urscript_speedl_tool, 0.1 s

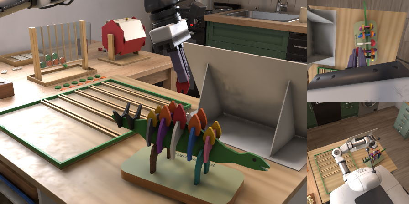R 70 237 755, 31 94 -13, -40 0 -91, 5. Base. Camera 487, 0 37 93, 100 0 0

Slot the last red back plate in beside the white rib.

speedl(in_tool([0.008, 0.037, 0.098, -0.13, 0.06, 0.24]), a=5)
rq_move(255)
set_base([0.000, 0.000, 0.00])
